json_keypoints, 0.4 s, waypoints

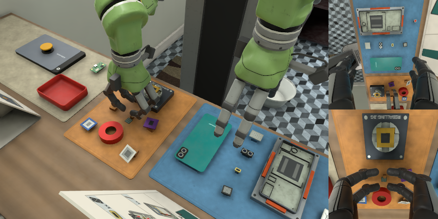R 414 -106 24, 0 0 -100, 17 98 0, 15, tips 18 -16 131, 18 15 130, -18 15 130, -18 -15 130. L 429 151 143, 0 0 -100, 97 -26 0, 126, tips 18 74 147, 18 -74 147, -18 -74 147, -18 74 147. Camera 791 128 497, -63 -25 -74, -38 93 1
{"right": {"points": [414.3, -105.4, 144.0, 411.0, -122.7, 24.1, 416.9, -88.8, 24.0], "thumb": [18.4, -15.6, 130.6], "index": [18.4, 15.0, 130.3], "middle": [-18.4, 15.2, 130.3], "ring": [-18.4, -15.3, 130.3]}, "left": {"points": [429.2, 150.9, 263.3, 499.5, 132.0, 143.1, 358.2, 169.4, 143.5], "thumb": [18.4, 74.0, 146.6], "index": [18.4, -74.1, 146.5], "middle": [-18.4, -74.1, 146.5], "ring": [-18.4, 74.1, 146.5]}}

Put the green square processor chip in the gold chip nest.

{"right": {"points": [416.3, -106.2, 126.4, 413.7, -123.5, 6.4, 419.6, -89.0, 6.4], "thumb": [18.4, -16.1, 130.3], "index": [18.4, 15.5, 130.6], "middle": [-18.4, 15.8, 130.5], "ring": [-18.4, -16.0, 130.5]}, "left": {"points": [429.2, 150.7, 263.3, 499.5, 131.9, 143.1, 358.2, 169.3, 143.5]}}
